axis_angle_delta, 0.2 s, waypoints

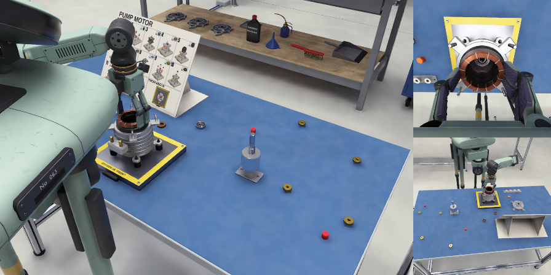R 524 -10 157, -1 0 -100, -29 -96 0, 78. Base. Camera -305 -509 796, 76 25 -61, 31 -95 0

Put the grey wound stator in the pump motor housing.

position: 0.0 0.0 0.0; gripper: 6.6
base: 0.0 0.0 0.0
